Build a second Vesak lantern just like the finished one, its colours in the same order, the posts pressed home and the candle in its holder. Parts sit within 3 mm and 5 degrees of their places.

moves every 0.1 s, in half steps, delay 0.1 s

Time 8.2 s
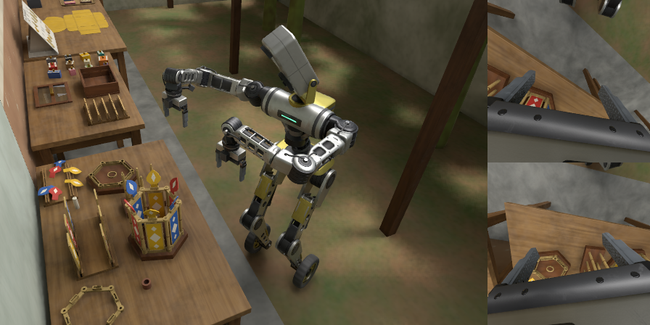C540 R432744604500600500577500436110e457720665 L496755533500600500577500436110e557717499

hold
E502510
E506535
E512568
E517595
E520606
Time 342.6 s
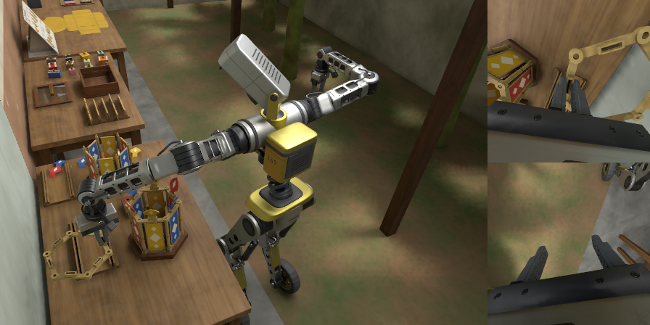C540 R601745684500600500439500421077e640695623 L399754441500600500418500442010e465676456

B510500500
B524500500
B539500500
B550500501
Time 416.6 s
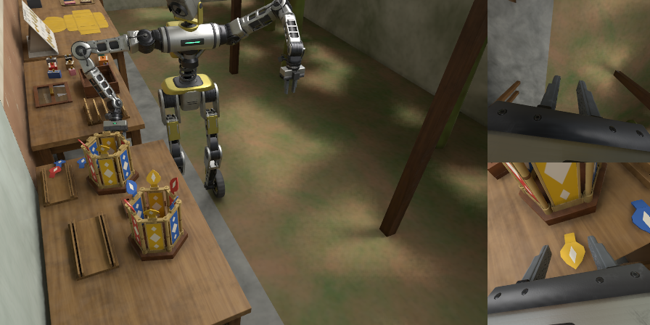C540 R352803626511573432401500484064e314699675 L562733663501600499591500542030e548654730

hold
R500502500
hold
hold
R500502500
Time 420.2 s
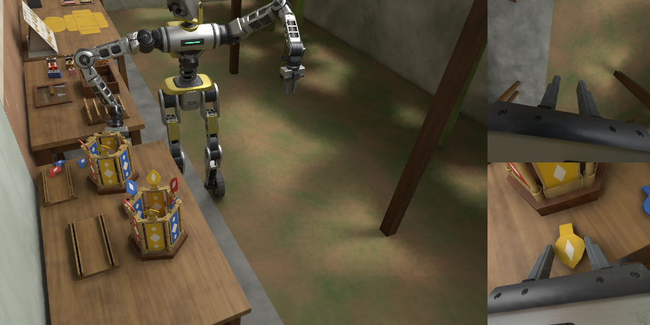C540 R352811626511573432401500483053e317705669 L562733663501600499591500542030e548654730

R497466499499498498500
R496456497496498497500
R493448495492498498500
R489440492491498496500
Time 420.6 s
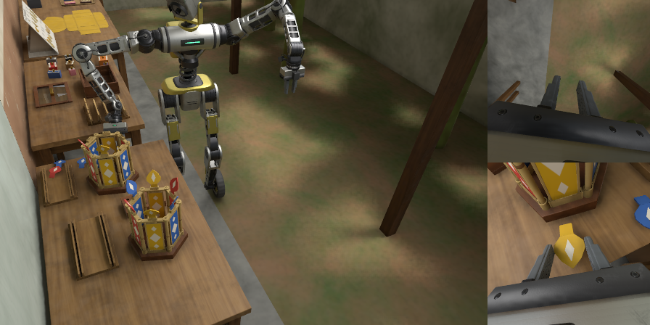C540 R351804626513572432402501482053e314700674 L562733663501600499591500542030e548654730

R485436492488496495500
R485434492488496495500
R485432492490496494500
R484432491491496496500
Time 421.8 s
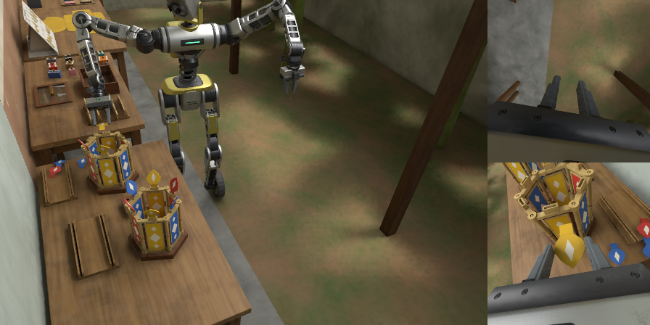C540 R342763619524562426404507474053e311675705 L562733663501600499591500542030e548654730

R490444473512496501500
R493446470517496502500
R494450467522498502500
R498456467524498503500
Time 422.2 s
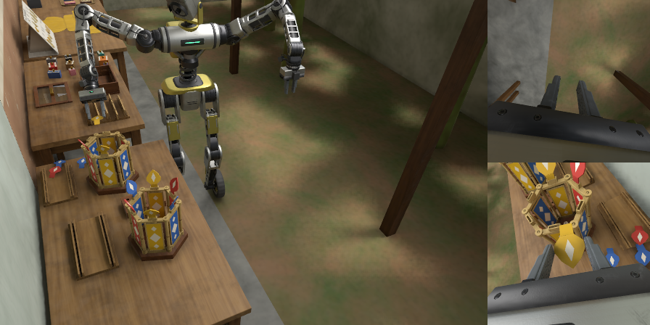C540 R340750613526569433404509472053e314666704 L562733663501600499591500542030e548654730

R501462468524498503500
R502470470525498505500
R504478473526500507500
R506488477526500507500
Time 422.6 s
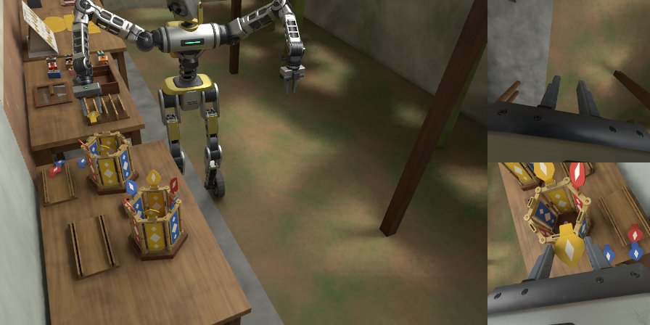C540 R340742607524581447404511473053e318658696 L562733663501600499591500542030e548654730

R507494478528500506500
R506496481528500506500
R507498483527500508500
R508500485527500508500
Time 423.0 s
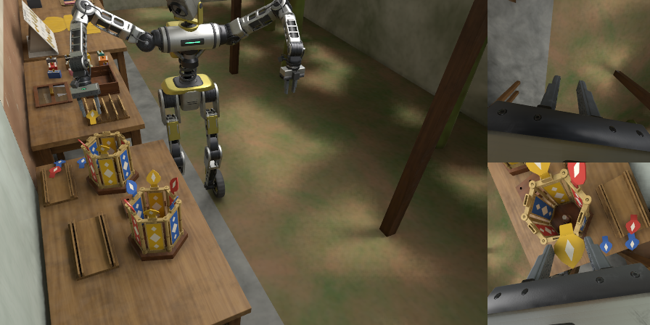C540 R341740602520591465404512475053e321656684 L562733663501600499591500542030e548654730

R509502486527500508500
R510502488527498508500
R509502491527498508500
R510500493525500509500
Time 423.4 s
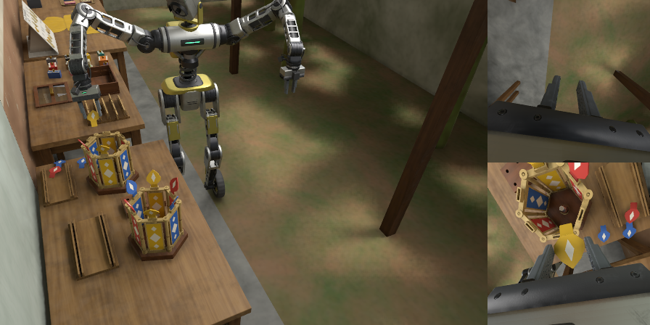C540 R343741599514598484403511477053e325657673 L562733663501600499591500542030e548654730

R511502494525500509500
R512502498526500511500
R512504498528500510500
R513504500528498510500
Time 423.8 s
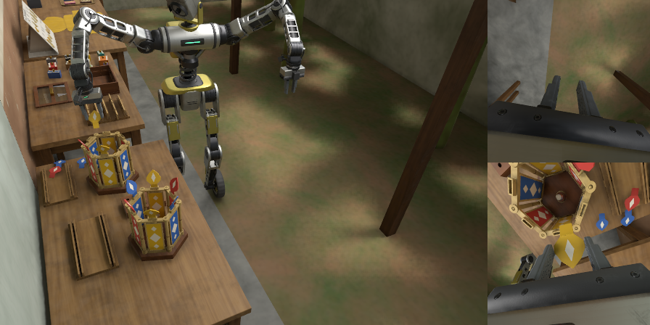C540 R345741598507600504403508479053e332658662 L562733663501600499591500542030e548654730

R514506501525498509500
R514506504525498509500
R513506507526498511500
R514508509526498511500
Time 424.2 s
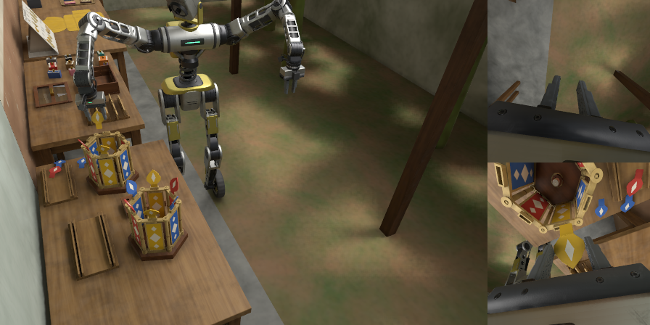C540 R348742598500597523402505479053e342659651 L562733663501600499591500542030e548654730

R515508512526498511500
R516512514523498510500
R514514513518498509500e519524476
R510516511513498507500
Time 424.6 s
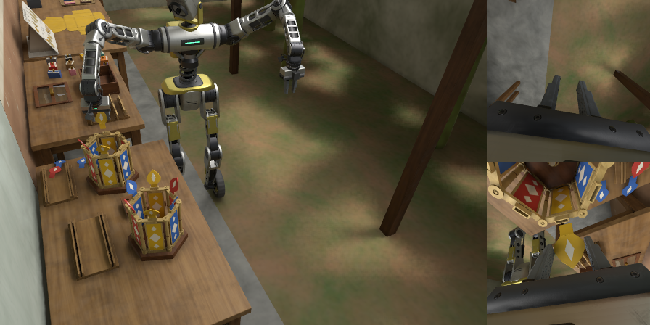C540 R352744601492591541402501478053e351663643 L562733663501600499591500542030e548654730

R506516506508498502500
R504512503
R502508499500500500500
R500506500
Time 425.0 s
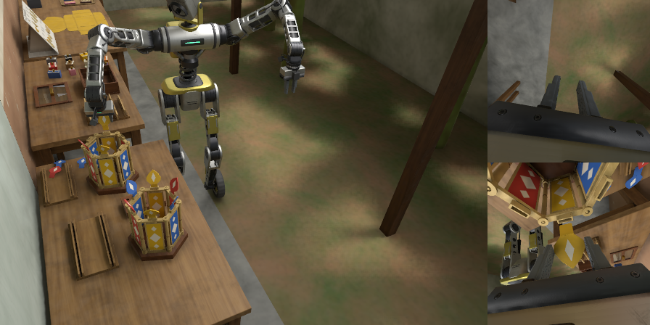C540 R353747602489587547403500477053e353666640 L562733663501600499591500542030e548654730

hold
hold
R500500500
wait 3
R500502500
hold
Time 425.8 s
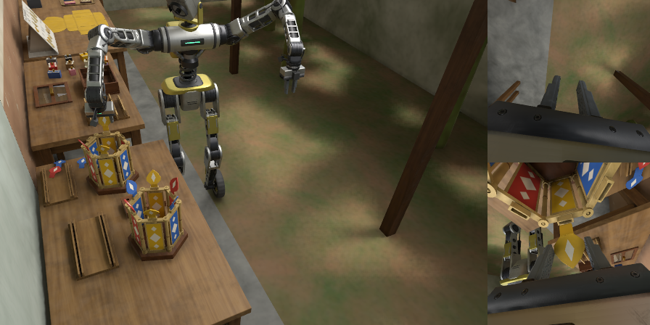C540 R353748602489588547403500477053e353667640 L562733663501600499591500542030e548654730

R500504500
hold
R500504500
hold
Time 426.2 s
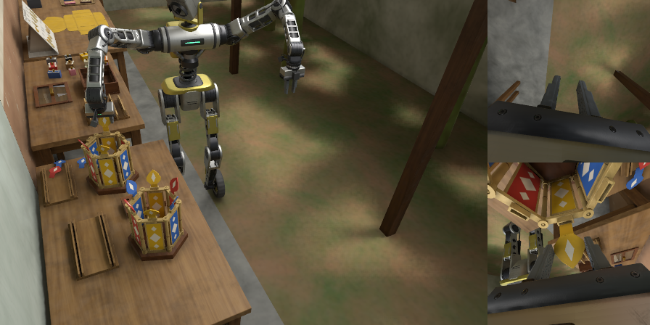C540 R353749602489588547403500477053e353667640 L562733663501600499591500542030e548654730

R500502500
R500502500
hold
hold
hold
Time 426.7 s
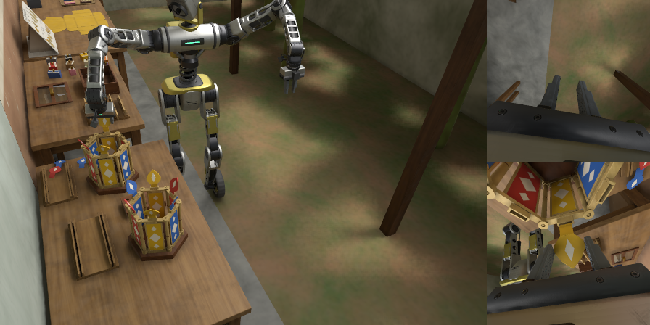C540 R353749602489588547403500477053e353667640 L562733663501600499591500542030e548654730

hold
R499500498
hold
hold
R498500501
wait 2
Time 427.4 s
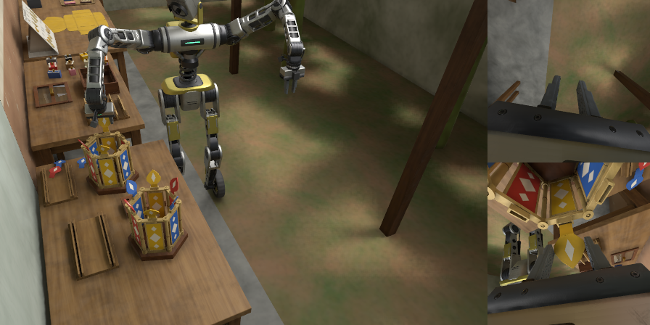C540 R353749602489588547403500477053e353667640 L562733663501600499591500542030e548654730

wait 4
R500502500
hold
hold
hold
R502500499
hold
hold
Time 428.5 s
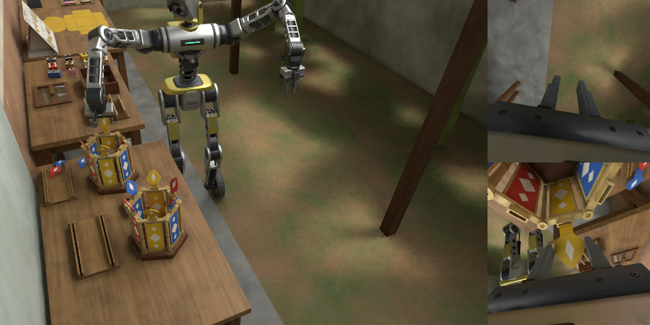C540 R353750602489588547403500477053e353667640 L562733663501600499591500542030e548654730

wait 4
R501502502
hold
R500502500
hold
R500502500
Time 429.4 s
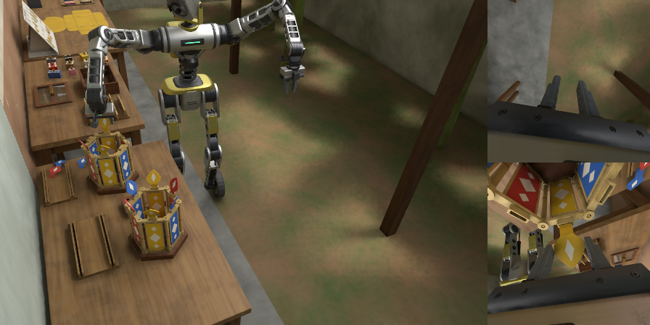C540 R353750602489588547403500477053e353668640 L562733663501600499591500542030e548654730

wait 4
R500502500
hold
R500504500
R500504500
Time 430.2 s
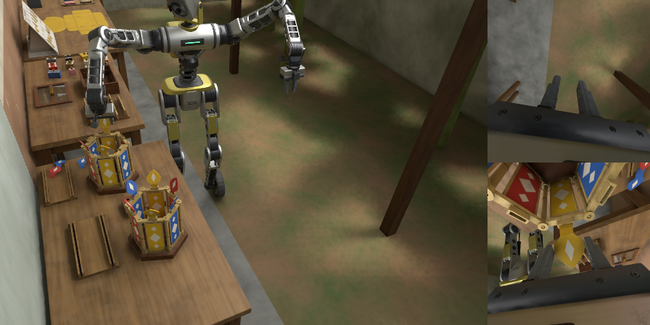C540 R353750602489588547403500477053e353668639 L562733663501600499591500542030e548654730

R499504498
R499504498
R500506500
R500506500
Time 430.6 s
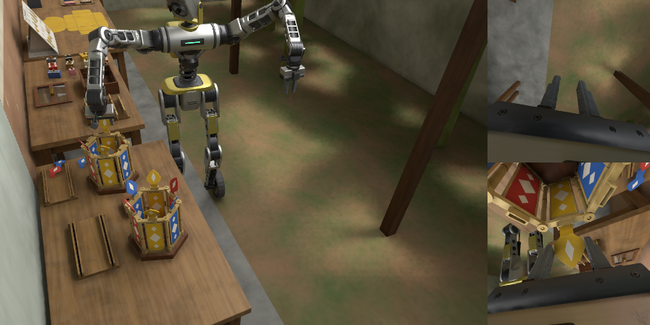C540 R353751602489588547403500477053e353668639 L562733663501600499591500542030e548654730

R500506500
R500506500
R500506500
hold
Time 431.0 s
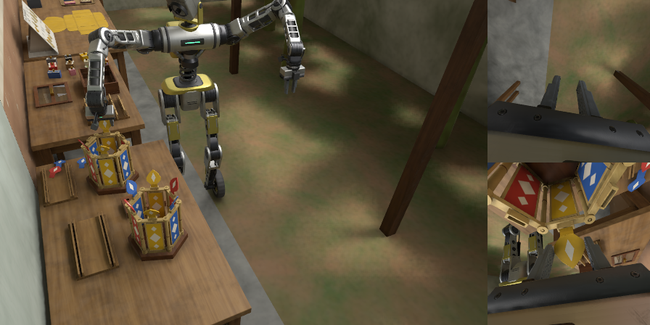C540 R353753602489588547403500477053e353669639 L562733663501600499591500542030e548654730

hold
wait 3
R500500500501500502515
R500500500501500502511
R500500500500500500500
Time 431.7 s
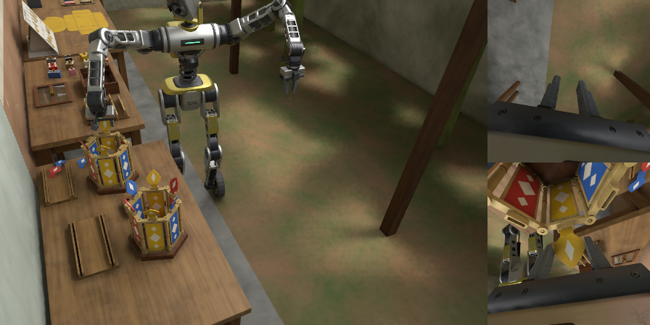C540 R353753602489588547403500477057e354669639 L562733663501600499591500542030e548654730

hold
hold
hold
R500498500
R501492497
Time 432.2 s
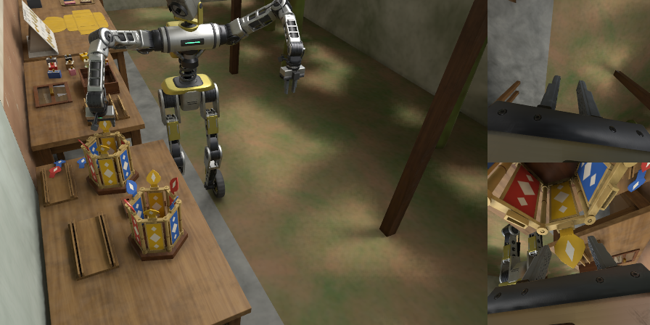C540 R353753602489588547403500477064e354669639 L562733663501600499591500542030e548654730

R502482495
R502474492
R501466488497500499500
R495464487496500497500
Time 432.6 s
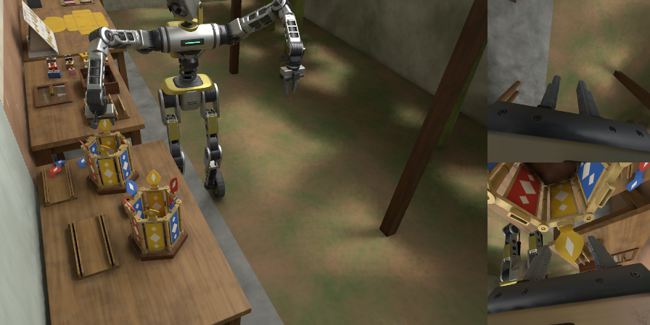C540 R353750601489587547403500477064e354668639 L562733663501600499591500542030e548654730

R482468487490502494500
R467476486484506491500
R450486486476508488500
R436496486470508486500
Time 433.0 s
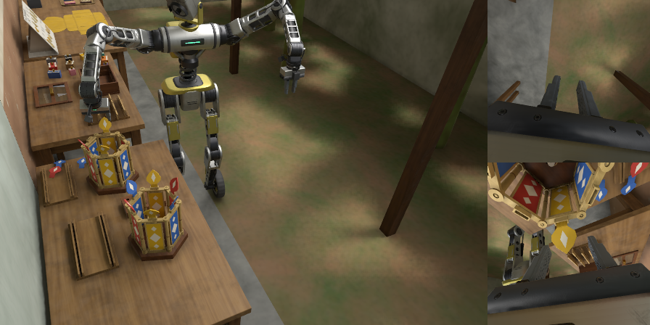C540 R350743598493591541402502479064e350665642 L562733663501600499591500542030e548654730

R428510488468508487500
R425522487467508488500
R425532486468508490500
R425538486468508492500
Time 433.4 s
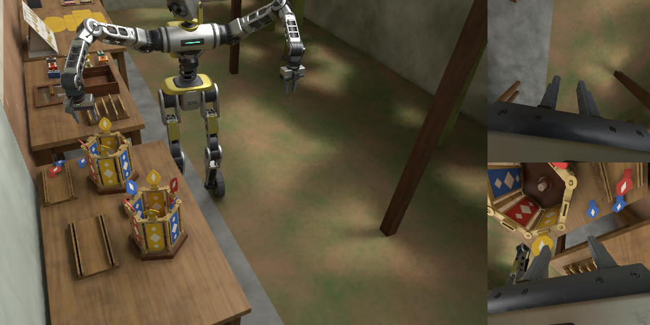C540 R335744595504598519402507484064e335666653 L562733663501600499591500542030e548654730

R427544486468508492500
R430548487468508494500
R433552488469508496500
R434556487470508498496
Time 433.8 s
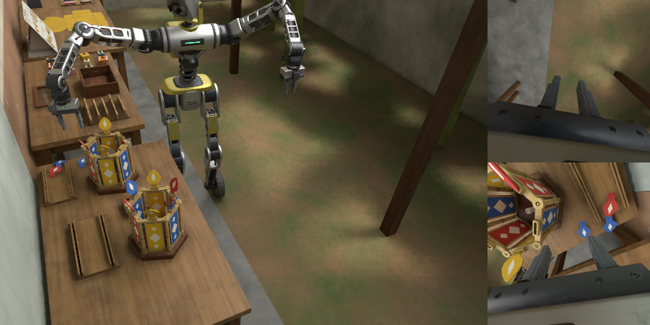C540 R320753592511599495401510488064e323674662 L562733663501600499591500542030e548654730

R434560487468508499500
R435560489469508501500
R440560489470508502500
R441560491470510502500
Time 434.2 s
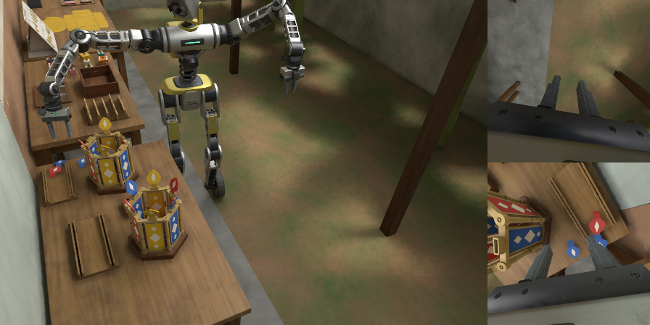C540 R306766590511595472401509491060e317685670 L562733663501600499591500542030e548654730

R444564489470512502500
R449566489469512505500
R457570487469510505500
R466570486472510506500
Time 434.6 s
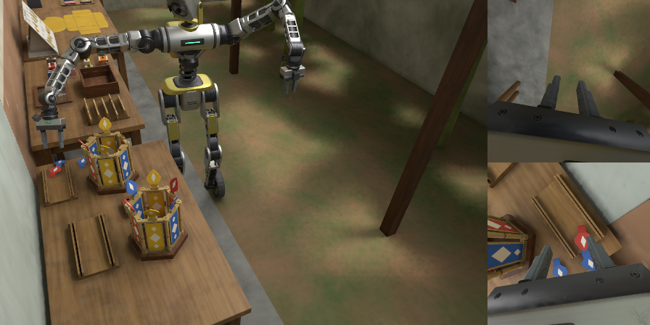C540 R294779588506587451400506497060e315695672 L562733663501600499591500542030e548654730

R478568489478510505500
R489562492484508504500
R494552494489504501500
R496542497496502500500
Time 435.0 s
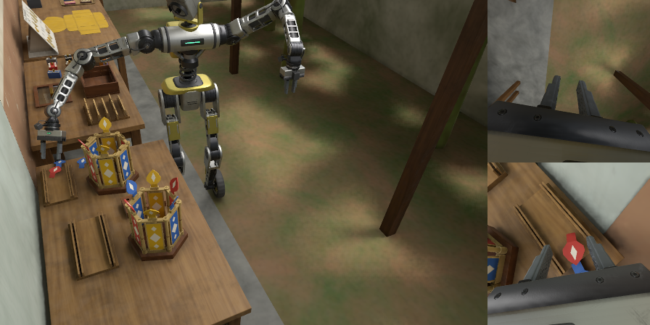C540 R289794585500578437400502503060e316711674 L562733663501600499591500542030e548654730

R499528498
R503518501
hold
hold
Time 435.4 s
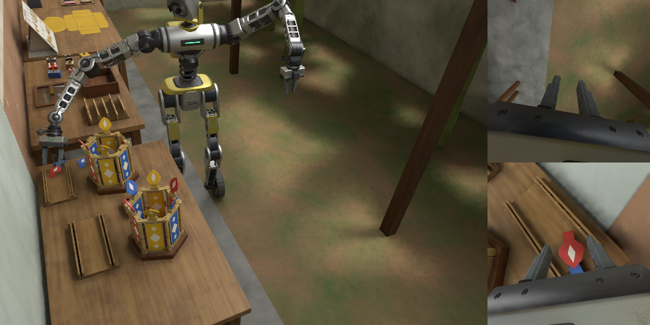C540 R289800585500577436400502504060e319719673 L562733663501600499591500542030e548654730

hold
hold
R500502500
R500506500
R500512500501500502500
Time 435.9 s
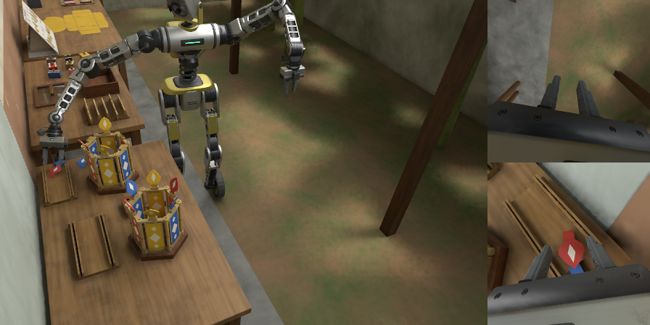C540 R289801585499577436400502504060e319719673 L562733663501600499591500542030e548654730

R503516501
R503520501499498503500
R501520502
R500516500
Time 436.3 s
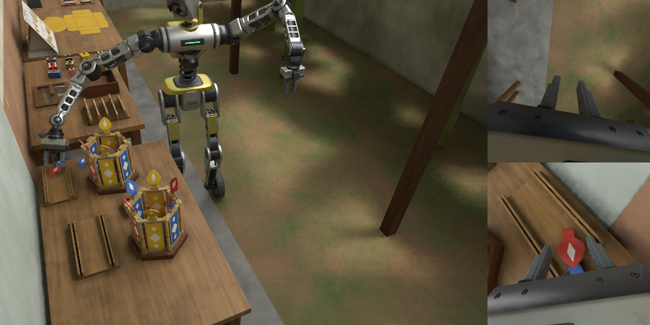C540 R289804585499576436400500503060e320722672 L562733663501600499591500542030e548654730

R500514500
R500512500
R500510500
R500508500
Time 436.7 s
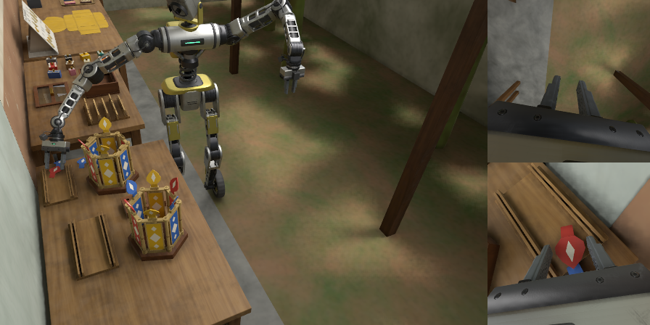C540 R289807585499576436400501503060e322726672 L562733663501600499591500542030e548654730

R500508500
R502506499
hold
hold
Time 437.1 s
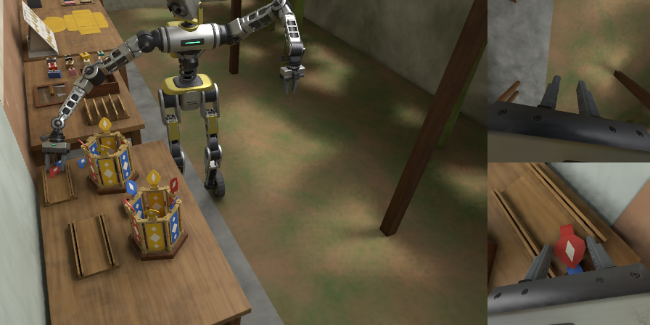C540 R289809585499576435400500503060e324727671 L562733663501600499591500542030e548654730

hold
R498500501500500500496
hold
R500500500500500500496
hold
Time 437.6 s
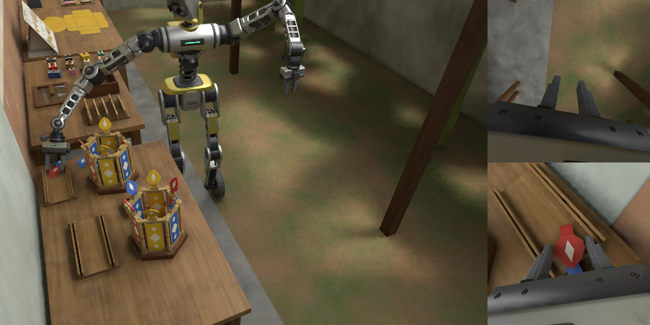C540 R289809585499576435400500503056e324727671 L562733663501600499591500542030e548654730

R500500500500500500496
hold
R500500500500500500496
R500500500500500500505
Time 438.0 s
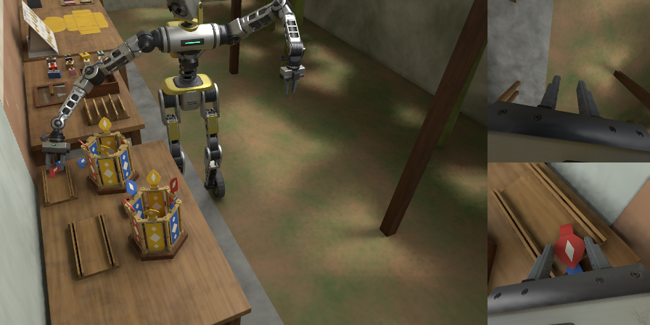C540 R289809585499576435400500503053e324727671 L562733663501600499591500542030e548654730

hold
hold
R500498500
R500494500
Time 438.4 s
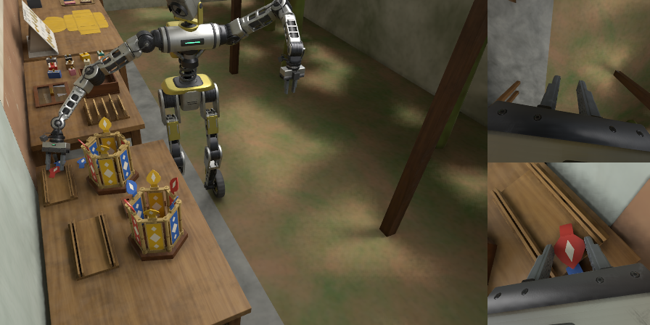C540 R289809585499576435400500503053e324727671 L562733663501600499591500542030e548654730

R500486500
R500478500
R501470502
R503464501502502499500
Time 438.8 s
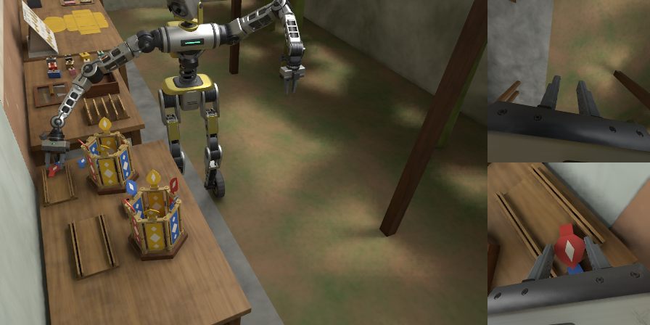C540 R289806585498576435400500503053e322724672 L562733663501600499591500542030e548654730

R507456501503502496500
R513450502506504494500
R520442508511506492500
R525438509513506491500
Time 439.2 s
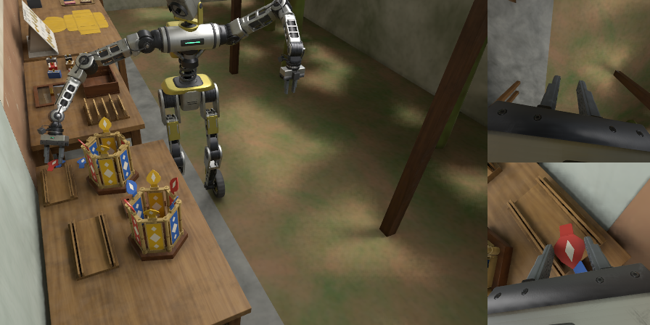C540 R291797586499578437400502505053e317713673 L562733663501600499591500542030e548654730

R532436513515506490500
R536438513517508489500
R538440512519508488500
R539440509519508488500
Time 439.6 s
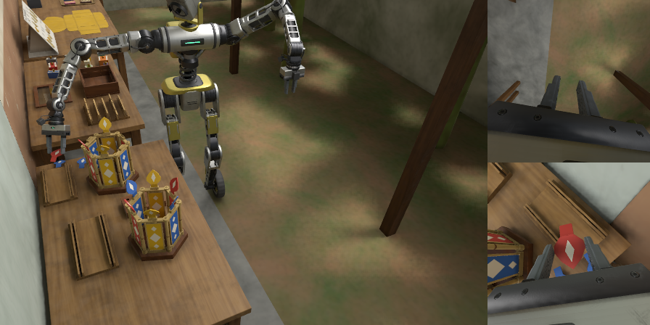C540 R297784588501584446401508511053e315694672 L562733663501600499591500542030e548654730

R540440508518510486500
R541442510518510486500
R546442510518510486500
R549442511518512486500
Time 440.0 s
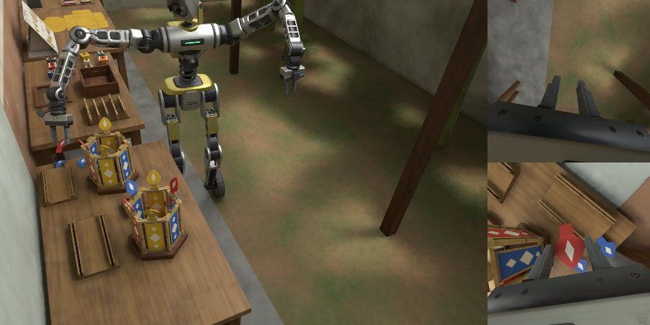C540 R305771590506590457403516519053e317680671 L562733663501600499591500542030e548654730

R550444510519512485500
R549446508519512485500
R551448507519514485500
R554448508519514485500
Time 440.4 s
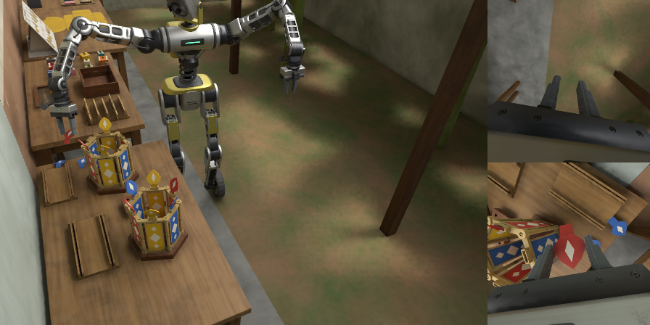C540 R316759592512594469407522530053e321669670 L562733663501600499591500542030e548654730

R557450509521514484500e527460486
R556452507521516484500
R557456506522516486500
R557460506522516486500
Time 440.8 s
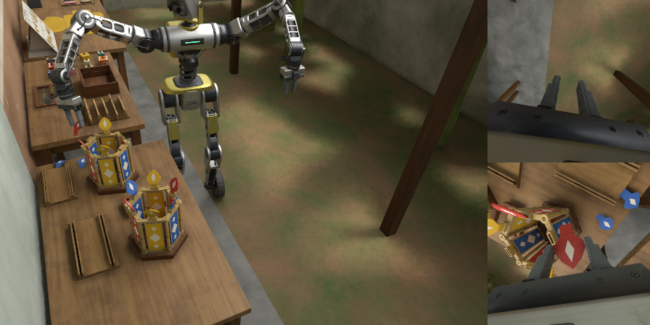C540 R328748594520596481414526544053e326661667 L562733663501600499591500542030e548654730

R557464506522516486500
R559470505522516486500
R562478506522516486500
R564484505522516486500
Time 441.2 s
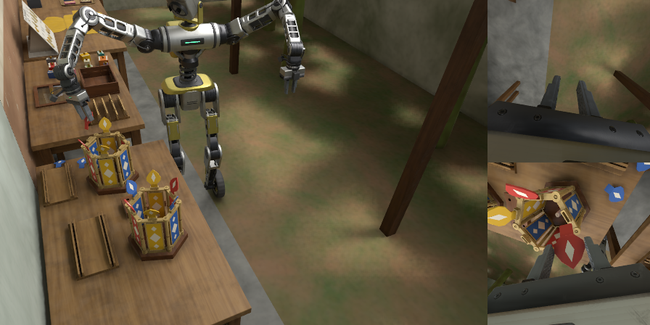C540 R340741595528596494423526558053e331657663 L562733663501600499591500542030e548654730

R563492503523514488500
R564496502526512489500
R566500501527510490500
R566502501528508492500
